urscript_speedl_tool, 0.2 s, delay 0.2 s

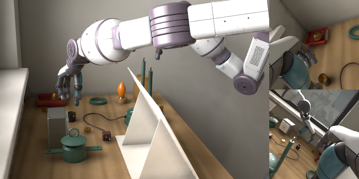R 60 343 1619, -30 94 -15, -84 -34 -42, 74, tips 21 -6 153, 22 122 155, 8 54 93. L -239 501 1424, 1 100 0, 67 -1 -74, 56, tips 21 -20 153, 34 -96 155, 9 -96 154. Base. Camera 598, 1 30 95, 100 -3 0

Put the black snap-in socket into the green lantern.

speedl(in_tool([0.000, 0.000, 0.000, 0.00, 0.00, 0.00]), a=5) # right
rq_move(97) # right
set_thumb([0.000, 0.000, 0.000]) # right
set_index([0.000, 0.000, 0.000]) # right
set_middle([0.000, 0.000, 0.000]) # right
speedl(in_tool([0.001, -0.001, 0.005, 0.00, -0.01, 0.01]), a=5) # left
rq_move(136) # left
set_thumb([0.000, 0.000, 0.000]) # left
set_index([0.000, 0.000, 0.000]) # left
set_middle([0.000, 0.000, 0.000]) # left
set_base([0.000, 0.000, 0.00])
